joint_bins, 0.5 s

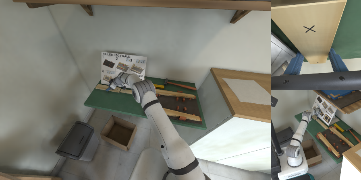R joints -53 69 54 57 42 89, 444 730 836, -20 68 -71, -96 -28 0, 55. Torso joints 477. Base. Head 29 47. Camera -7 189 1508, 60 33 -73, 49 -87 0

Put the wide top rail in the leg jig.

128 121 130 124 131 134 102 128 128 128 128 128 128
